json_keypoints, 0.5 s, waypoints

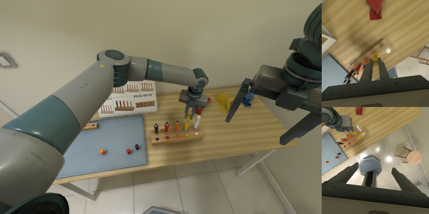R 394 -201 488, -1 0 -100, -34 -94 0, 128. L 640 -50 191, 0 0 -100, -18 -98 0, 20. Base. Camera 134 13 815, 65 13 -75, 19 -98 0
{"right": {"points": [394.3, -201.2, 607.9, 419.0, -131.7, 487.8, 368.3, -270.7, 488.1]}, "left": {"points": [639.3, -49.5, 311.3, 636.0, -69.0, 191.3, 643.2, -30.1, 191.3]}, "base": [0.0, 0.0, 0.000]}

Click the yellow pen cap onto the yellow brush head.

{"right": {"points": [394.3, -200.8, 607.9, 419.1, -131.6, 487.6, 368.3, -270.6, 488.2]}, "left": {"points": [639.2, -47.5, 311.0, 637.6, -57.4, 191.0, 641.2, -37.6, 191.0]}, "base": [0.0, -0.1, 0.000]}
